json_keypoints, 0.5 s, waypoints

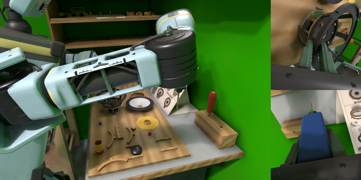R 594 -247 272, 26 -8 -96, 35 94 1, 42. L 449 161 99, -27 -66 -70, -26 -65 71, 14. Base. Camera 72 -657 505, 52 75 -42, 81 -58 -3
{"right": {"points": [562.3, -237.4, 387.6, 583.0, -276.4, 271.8, 604.6, -218.4, 272.7]}, "left": {"points": [480.8, 240.7, 182.9, 444.2, 150.1, 111.1, 453.1, 172.5, 86.5]}, "base": [0.0, 0.0, 0.000]}

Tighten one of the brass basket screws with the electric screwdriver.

{"right": {"points": [474.8, -68.0, 406.3, 497.9, -103.0, 290.9, 515.7, -54.1, 291.4]}, "left": {"points": [480.4, 240.5, 183.3, 445.9, 155.3, 105.6, 451.1, 168.4, 91.4]}}
